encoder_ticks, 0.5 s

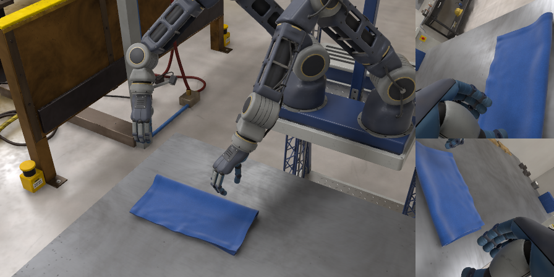R joints 45 36 5 97 46 44 -102, 655 -413 939, -3 -1 -100, 88 47 -4, 35, tips 13 15 104, 17 63 106, 4 64 105, -11 64 102. L joints -56 40 -38 106 72 22 -64, 691 -127 909, -6 9 -99, -86 49 10, 35, tips 12 -16 104, 18 -63 105, 4 -63 105, -10 -64 102. Torso joints 510. Camera 1534 368 1779, -67 -44 -60, -53 85 -2
2565,2456,2101,3149,2568,2552,884,35,13,15,104,17,63,106,4,64,105,-11,64,102,1416,2504,1610,3250,2869,2294,1317,35,12,-16,104,18,-63,105,4,-63,105,-10,-64,102,510

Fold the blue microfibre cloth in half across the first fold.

2670,2467,2125,3117,2526,2716,729,36,13,16,104,17,63,106,4,63,105,-11,63,102,1438,2655,1666,2960,2771,2450,1244,35,12,-16,105,18,-63,105,4,-63,105,-10,-63,102,510
